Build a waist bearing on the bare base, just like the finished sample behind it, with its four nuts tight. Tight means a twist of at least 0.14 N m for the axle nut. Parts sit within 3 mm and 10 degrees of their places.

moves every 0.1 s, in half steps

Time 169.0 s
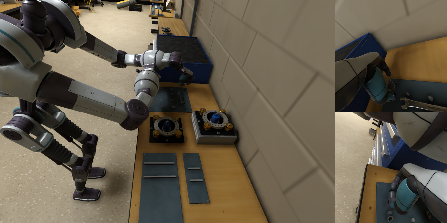C542 R491691527499600499542501591000t524543633i527571635m509554588e474634389 L552680530500600499420499440011t524465633i526421636m508446593e422645552

Rt501504499m500500497 L502520502t500498500i500500499m500500501e504492504
Rt501505498i501495498m500500497 L498508502502498500500
L500500500m500500501
Rt501507498i501494497m500500497 L500500498500500500500
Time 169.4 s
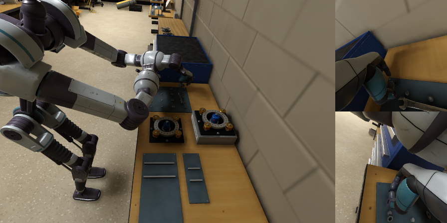C542 R491690527499600500542501591000t524543633i527570635m509554585e474633389 L552681531500600501421500439009t524463633i526421635m508446593e423644552

hold
R500500500t501508497i501493496m500501497
hold
Rt501508496i501492495m500501497
hold
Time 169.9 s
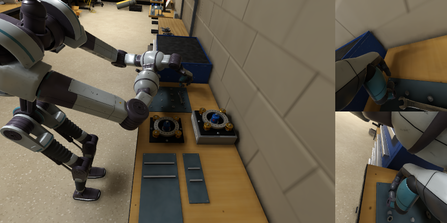C542 R491690527499600499542501591000t524543633i527571636m509556581e474633389 L552681531500600500421500439009t524463633i526421635m508446593e423644552

hold
R500494494
R499486488m500500499
R499476480500496500500
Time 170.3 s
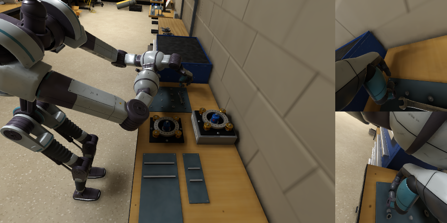C542 R491689526499600500541501591000t524543633i527571635m509556580e475633388 L552681531500600500421500439009t524463633i526421635m508446593e423644552

R500470470500490500500
R505466452500476500500
R510466432500464500500
R512472405500452502500
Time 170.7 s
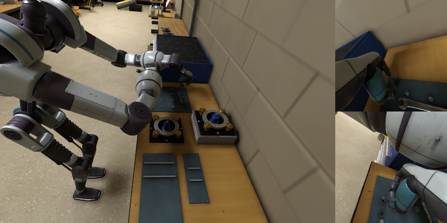C542 R492682515500600500523500597000t524543633i527571635m509556579e479629378 L552681531500600500421500439009t524463633i526421635m508446593e423644552

R511476380500444504500e527454389
R512478366500440504500
R512476364500440502500
R510480366498440504500
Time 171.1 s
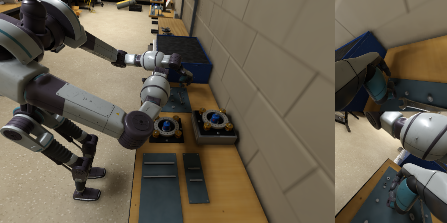C542 R494677488501600500482500598000t524543633i527571635m509556579e482621355 L552681531500600500421500439009t524463633i526421635m508446593e423644552

R512480366498438504500
R512480366498438504500
R512482364498438504500e492476429
R512484364498438504500e494474438
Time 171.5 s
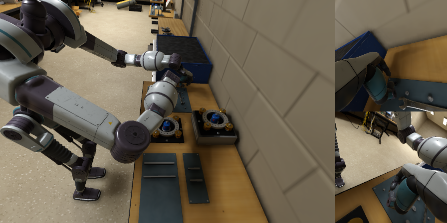C542 R496673461500600501442500582000t524543633i527571635m509556579e481617338 L552681531500600500421500439009t524463633i526421635m508446593e423644552

R512486364498438504500e493474444
R512488364496438504500e491476447
R512490364496440502500e493472451 L502502502
R512494364496440502500e491472453 L500510502
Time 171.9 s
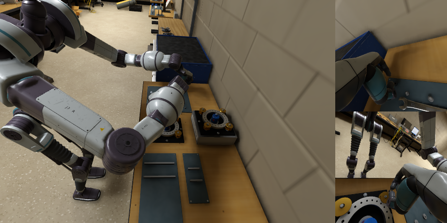C542 R499671433500600501413499550000t524543633i527571635m509556579e478612325 L552682531500600500421500439009t524463633i526421635m508446593e423644552

R512500364496438502500e491474455 L500520502
R512502372496442502500e490476459 L500528502
R509510386496448504500e490482465 L500534502
R507518420496462502500e491490477 L500530502
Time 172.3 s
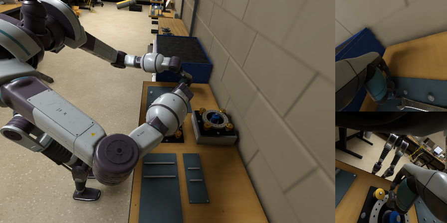C542 R500672408499600501401499514000t524543633i527571635m509556579e475607315 L552687531500600500421500439009t524463633i526421635m508446593e422645551

R505526452496478502500e494498492 L500524502
R503526480 L500518500
R502522494498496500500 L500510500
R500512500
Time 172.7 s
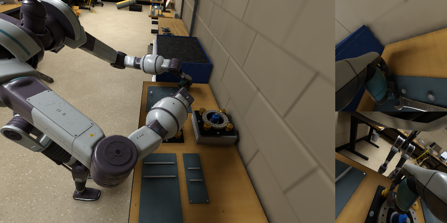C542 R501676404499600500400499507000t524543633i527571635m509556579e474608314 L552690531499600500421500439009t524463633i526421635m508446593e421646551

R498506500498500500500 L500500500
R500500500
hold
Lt500498500i500501500
Lt500495500i500504500
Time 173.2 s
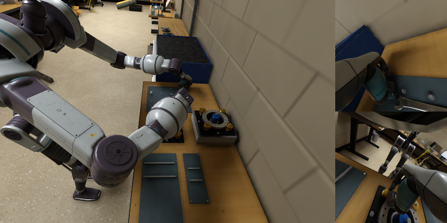C542 R501677404498600499400499507000t524543633i527571635m509556579e474608314 L552690531500600500421500439008t524462633i526421635m508446593e421646551

hold
Li500504500
Lt500498500i500504500
Lt500498500i500504500
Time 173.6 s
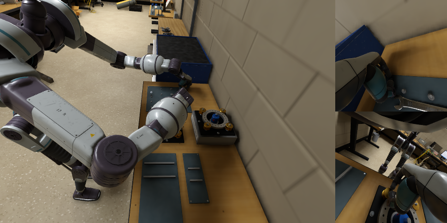C542 R501677404499600499400499507000t524543633i527571635m509556579e474608314 L552690531500600500421500439001t524458633i527426635m508446593e421646551

Lt500497500i500504500
Lt500497500i500505500
Lt500496500
Lt500499499i500501499m500500499
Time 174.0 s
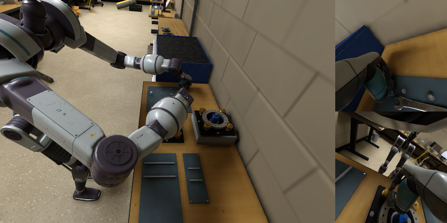C542 R501677404499600499400499507000t524543633i527571635m509556579e474608314 L552690531500600500421500439000t524456634i527429636m508446593e421646551

Lt501496497i501504497m500500497
Lt501493496i501507496m500501496
L500498500m500500496
L500486498t501491496i501508496m500500496
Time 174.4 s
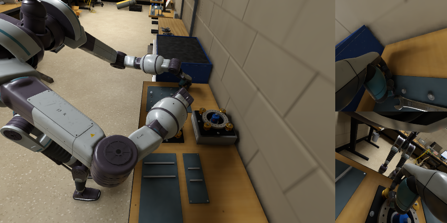C542 R501677404498600499400499507000t524543633i527571635m509556579e474608314 L552690531500600500421500439000t524456633i527429635m509446589e421646551

L498472492500502500500m500500496
L492458463500512500500m500500496
L484452429502524500500m500500496
L476456394500534500500e504494504
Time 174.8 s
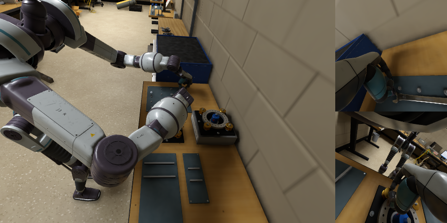C542 R501677404498600499400499507000t524543633i527571635m509556579e474608314 L550681521500600501414501448000t524456633i527429635m509446584e422645551

L473464376500540502500m500500496
L472472368500544502500
L472474366500546502500
L470478366498544502500m500499498
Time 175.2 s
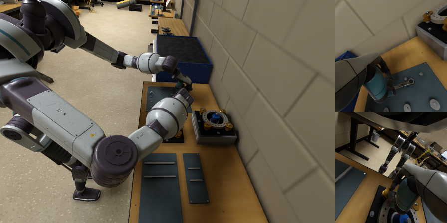C542 R501677404498600499400498507000t524543633i527571635m509556579e474608314 L544676495500600502403500477000t524456633i527429635m509446581e424646550

L470480364498544502500e523504477
L470484364498546502500e528504476
L472484364498546500500e532504470
L472488362498544502500e534508462
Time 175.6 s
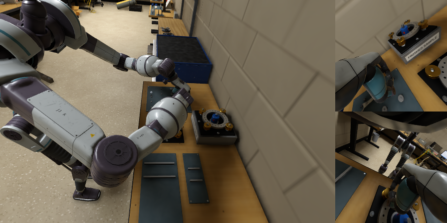C542 R501677404498600499400498507000t524543633i527571635m509556579e475608314 L538672467500600502400500508000t524456633i527429635m509445579e429647544

L472490364498544502500
L472496370498542502500
L477502384498538500500
L483512419498528500500
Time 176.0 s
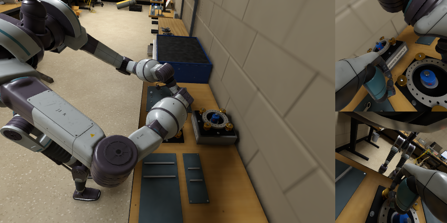C542 R501677404498600499400499507000t524543633i527571635m509556579e474608314 L533672442500600502407499536000t524456633i527429635m509445579e436649535

L491524453498516500500
L497526482
L498522494498502502500
L500512500
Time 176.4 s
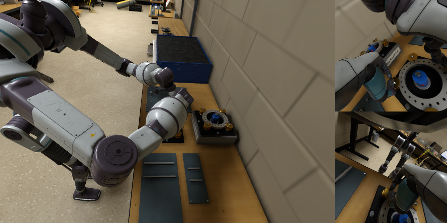C542 R501677404499600499400499507000t524543633i527571635m509556579e474608314 L532676438499600501408499540000t524456633i527429635m509445579e437651532

L500506500498500500500
hold
hold
L498500502
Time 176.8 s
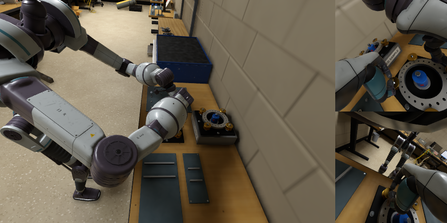C542 R501677404499600499400499507000t524543633i527571635m509556579e474608314 L532677438500600500408500540000t524456633i527429635m509445579e436651532

R500502502 L496502502
R500506502 L496506502
R500508500 L498508502
R500506500 L500508500
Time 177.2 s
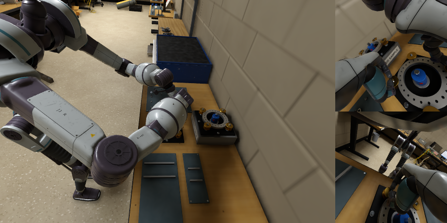C542 R501678404498600499400498507000t524543633i527571635m509556579e474609314 L532678438500600500408499540000t524456633i527429635m509445579e435651532

R500504500502506500500 L500504500500506500500
R502504500500538500500 L500504496500538500500
R504502500500574500500t501505498i501494497m500500499e465508446 L502504494500574500500
R504502500500594500500t501506498i501493497 L502504492500594500500
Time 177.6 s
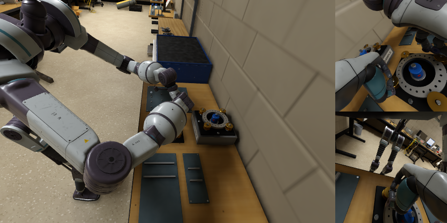C542 R501678405499600499408499540000t525543633i527570635m509556579e471610309 L532678438500600501427499568000t523456633i527429635m509445579e437647536

R504502498502596500500t501507497i502492496 L500504492500596500500
R504504498502596500500t501509497i502492496e439504422 L500504492498596502500
R504504496502596498500 L500502492498598502500
R504504496502598498500t500509497 L498502492498598502500
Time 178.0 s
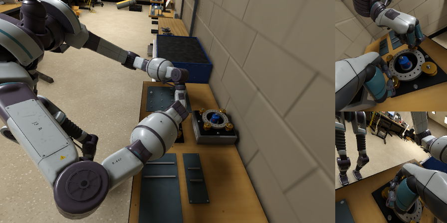C542 R502678404499600498454501589000t525543634i528570635m509556578e460610294 L532678437500600501487499599000t523457633i527429635m509445579e447638536

R502504496502594498500 L498502492500592502500
R500504496502586500500e445488443 L498502492500586502500
R500504496504580498500 L496502492500582502500
R500504498502578498500e448514463 L496502494500580500500
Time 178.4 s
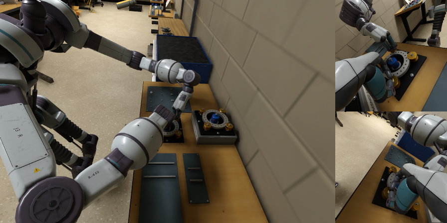C542 R503678403498600499513502599000t525543634i528570635m509556578e449608283 L532678436500600500545500589000t523457633i527430635m509445579e459632525

R498504498502578498500e441552476 L496502494502580500500
R498506498502578498500e445562489 L496502494502580500500
R498506498500580498500 L496502496502580502500
R498504498500580498500 L496502496502580502500
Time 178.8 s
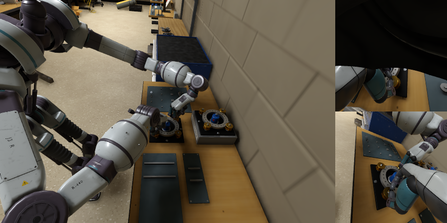C542 R503678402497600499564502577000t524543634i528570635m509556578e439618280 L531678436500600499586500551000t523457633i527430635m509445579e468626513

R498504500500582498500 L494502498502582500500
R498504500500590498500 L494502498502590500500e539456448
R498504500498600498500 L494502498504600500500e547426457
R498504500496608498500 L494502500504608500500e550402467
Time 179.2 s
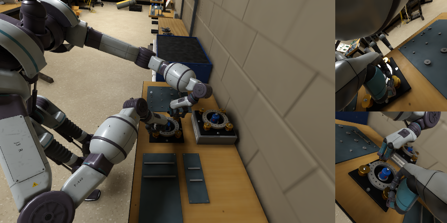C542 R502678402497600501597502523000t524543634i528570635m509556578e436630285 L530678436500600500599500488000t524457633i527430635m509445579e477616503

R498504500496612498500e528588600 L494502502502612500500e541400476
R498504500496590498500e533560586 L496502504502588500500e527428484
R500504502496548498500 L498502502502546502500
hold
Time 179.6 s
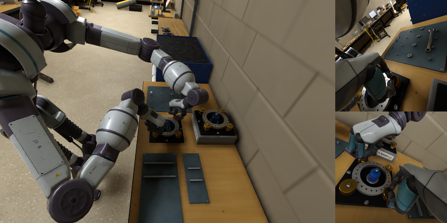C542 R501678401499600501596501472000t524543634i528570635m509556578e441642300 L530678436500600500581500442000t524457633i527430635m509445579e482602500

hold
Rt503509496
R502504500498498502500t501505498i500496498 L500502500500498500500t501495498i501503498
R502502500498494502500t499500500i500499500 L500500500500494500500t500499500i500501500e504490502
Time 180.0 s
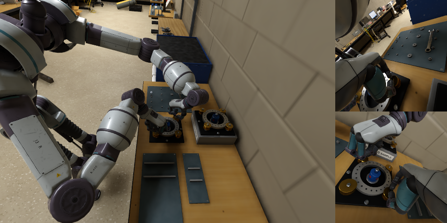C542 R501678401498600500596502473000t524543634i528570635m509556578e441642300 L530678436499600500582501443000t524457633i527430635m509445579e482602499

R502502502498488500500t500499500i500501500 L500500498500488500500t500501500i500499500e504488502
R500502502500482500500t500499500 L502500498500482500500
R500502500500464500500t500498500i500502500 L504500498500464500500t500502500i500498500
R502502500500436500500t500498500i500502500e482444435 L504502498500438500500t500502500i500498500
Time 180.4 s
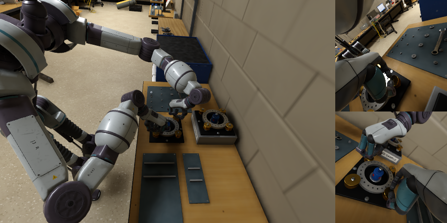C542 R502679402499600499600501493002t523541634i528571635m509556578e441640297 L530678436500600501592500460001t524459634i527429635m509445579e483601500

R502502500502414500500t500496500i500505500 L504502498500416500500t500504500i499496500
R504500500502404500500 L506500500500404500500t500502500i499495500m500501503e479526543
R502502502504402502500i499504500m500499502 L504502500500402500500m500501507
R504498502504408502500t501500500m500499507 L506500502498408500500m500502509
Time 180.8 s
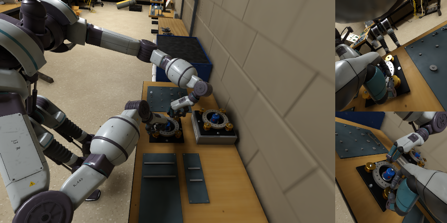C542 R502679402499600498583502556007t523538634i527576635m509555579e438625283 L531678435500600502597500525006t524461634i526424635m509446584e479606507

R504498502506416502500t501501500m500499511 L504502502496416500500t500499500m500500508e468524570
R504498502506420502500m500499509 L504500502496420500500m500499506
R502498502504422502500m500500507 L504498502498422500500m500499504
R502500502504424502500m500500504 L502500502498424500500e459518576
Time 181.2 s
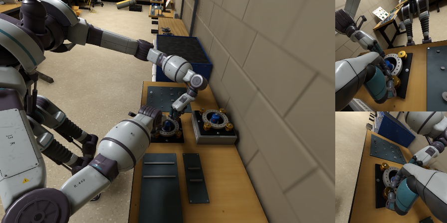C542 R502679403499600498540502592006t524539634i527576635m509554591e441615279 L532679436499600502568499573005t524460634i526423635m509446592e472611521

R502498502502424502500 L502500504498424500500m500500502
R502500502502420502500 L502500504496420498500
R502498504502414502500t500501499m500500501e552496543 L502500504496416498500e445508581
R500500506500412502500 L500500506498412498500
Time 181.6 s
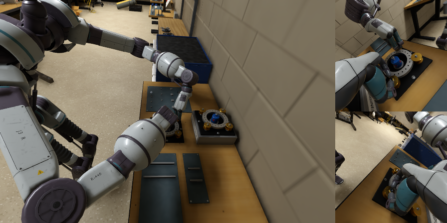C542 R503679403500600500483500599006t524539633i527576635m509554592e449613284 L532679437499600502517498599005t524460634i526423635m509446593e463613536

R500498506500412502500 L500500504498414498500
R498500504500416504500 L498502504498416498500
R498498504498418504500e560500568 L498500502498420498500e449528543
R496500504498418502500 L498498502498420496500e441570523
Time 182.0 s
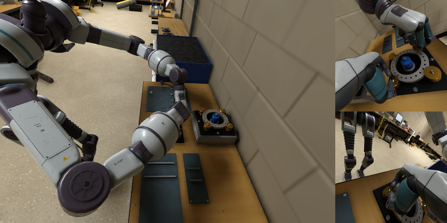C542 R502679404499600500431499572005t524540633i527576635m509554593e460614296 L532679437498600501459498591005t524460634i526423635m509446593e454614547

R498500504498416502500 L496502502498418496500e436604498
R496500502498416502500 L498502504500416496500e447592489
R500496502498436502500 L500498504500436496500
R498498500496468502500 L502496500500468496500
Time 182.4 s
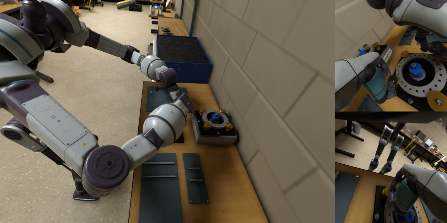C542 R502678405498600501405498531005t524540633i527576635m509554593e469613309 L532679438499600500420499560005t524460634i526423635m509446593e444631546

R500500500496490500500
R500500498498498500500
hold
hold
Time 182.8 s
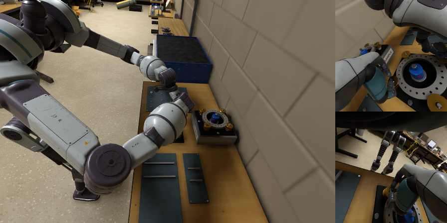C542 R502678404498600500404499529005t524540633i527576635m509554593e470612310 L532679438500600500420500560005t524460634i526423635m509446593e444631546

Rt500503500i500496500 Lt500496499i500503500
Rt500504500i500495500 Lt500495500i501505501
Rt500504500i500495500 Li501505500
Rt500504500i501495500 Lt500501500i501505500
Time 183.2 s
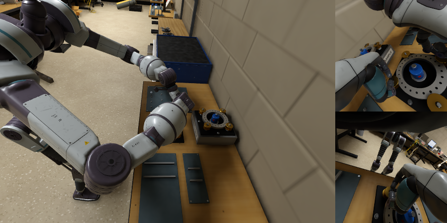C542 R501678404498600500404499529000t524543633i527572636m509554593e470612310 L532678438500600500420500560000t524457634i527428636m509446593e444631546

Ri500500499 Li500505500
Rt500503500i500501499 Li500505500
Rt500500499i500497498 L500502500t500498499i500501499
R500502500t500502498i501493498m500500497 Lt501496499i501502498m500500497
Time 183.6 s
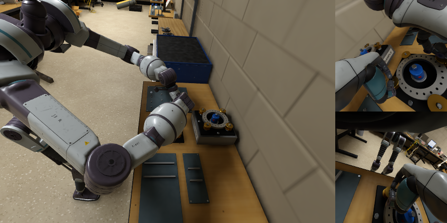C542 R502678404498600500404499529000t524545633i527573635m509554593e470612310 L532678438500600500420500560000t524458633i527431635m509446593e444631545

Rt501505497i502490496m500499496 Lm500500496
Rt501506497i502490496 Lt501495499i501504499
R502502500500520500500t501507497m500500496 L500502498500520500500i500505498m500500496
R502504500500552500500m500500496 L500504496500552500500t500495498m500500496
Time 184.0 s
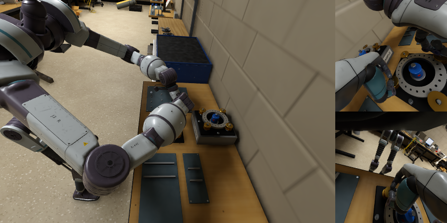C542 R501678405498600499408499538000t525544633i527571636m509554588e470613309 L532678438500600500426500567000t524457634i527430636m509446588e444631546

R502504500500576500500m500500496e457504441 L502504492500576500500t501494497i501506497m500500496e534448506
R502504500500584500500m500500496 L502504492500584500500m500500496e552420503
R502504498502584500500 L502502494500584502500t502492497i501506497e555428491
R502504498502582498500m500500496 L500502496498582502500i501506497m500499497
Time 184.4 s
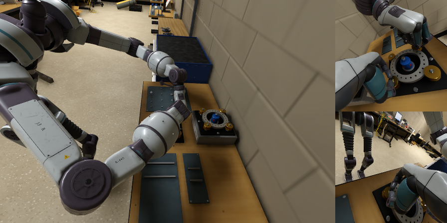C542 R502678404498600498444500583000t525543633i528570635m509554583e461613297 L532679437500600501475499597000t524458633i527431635m509446583e453618546

R502506498502582498500 L500502494498582502500
R502506498502586498500i501493496m500501497 L500502494498586502500t502490496i502507497m500499497
R502506496502590500500e443490443 L498502494500590502500e554490429
R502504498502586500500e447498453 L498502494500588500500
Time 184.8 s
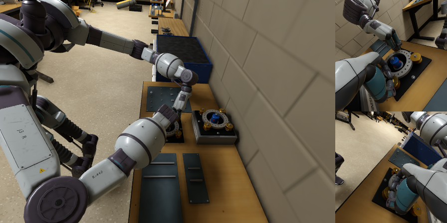C542 R503679404498600498501502600000t525543633i527570635m509555580e450612285 L532679436500600500535500594000t523458634i528431635m509444580e462617535

R500504498502580498500i501493497m500502499e444522465 L498502496502582500500
R500504498502578496500 L498502496502578500500i500507496m500500499
R500504498502578498500 L496502496502576502500
R500504498502578498500 L496502496502578502500
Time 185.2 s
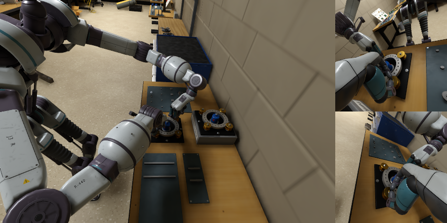C542 R503679403497600499553502585000t524543633i527570635m509556579e441616280 L531679436500600500578500562000t524458634i527431635m509444579e471614521

R500504498500578498500 L496504496502578500500e538476428
R498504498500582498500 L496504498502582500500
R498506498498592498500 L496504498502592500500
R498506498498600498500 L496504500502602500500e532470434
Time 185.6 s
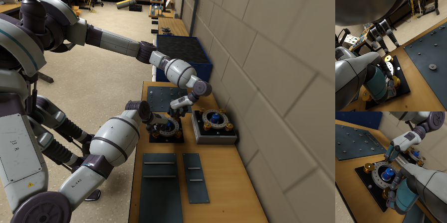C542 R502679402498600500592502539000t524543633i527570635m509556579e437626283 L530678436500600499600500505000t525458634i527431635m509444579e478609508

R498504498498606498500 L496504500502606500500
R498504500498610498500e530584594 L496504502502608500500e522462459
R498504500496588498500e535558582 L496504502502586500500
R500504502496546500500 L498504500504546500500
